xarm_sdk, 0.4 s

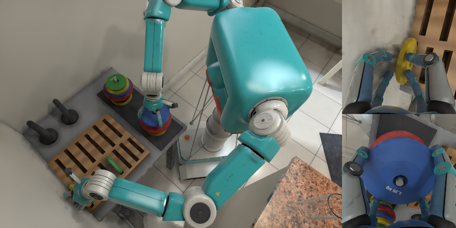R 390 65 881, 2 1 -100, 95 30 2, 120, tips 0 -68 124, 71 0 123, 0 65 124, -63 0 124. L 693 367 861, 63 -3 -78, 5 -100 8, 35, tips 0 24 123, 24 0 123, 0 -24 123, -24 0 123. Base. Camera 382 499 1670, -7 -47 -88, -99 11 2
right.set_servo_cartesian([390.1, 65.1, 880.9, 178.8, -0.1, 107.4])
right.set_gripper_position(808)
right.move_thumb(0.0, -68.0, 123.8)
right.move_index(71.1, 0.0, 123.3)
right.move_middle(0.0, 65.2, 123.5)
right.move_ring(-62.6, 0.0, 123.8)
left.set_servo_cartesian([693.1, 366.7, 860.5, 173.9, -38.4, 6.6])
left.set_gripper_position(235)
left.move_thumb(0.0, 24.1, 122.9)
left.move_index(24.0, 0.0, 122.9)
left.move_middle(0.0, -24.2, 122.7)
left.move_ring(-23.8, 0.0, 123.4)
base.move(0.0, 0.0, 0.0)

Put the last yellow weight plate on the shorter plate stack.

right.set_servo_cartesian([389.6, 64.8, 856.2, 178.8, -0.2, 107.4])
right.set_gripper_position(707)
right.move_thumb(-1.0, -34.0, 125.8)
right.move_index(35.1, -7.0, 127.3)
right.move_middle(-5.0, 23.2, 122.5)
right.move_ring(-13.6, -6.0, 117.8)
left.set_servo_cartesian([694.7, 365.1, 841.4, 173.9, -38.4, 6.6])
left.move_thumb(0.0, 24.1, 122.8)
left.move_index(23.6, 0.0, 123.0)
left.move_middle(0.0, -24.3, 122.7)
left.move_ring(-23.7, 0.0, 123.4)
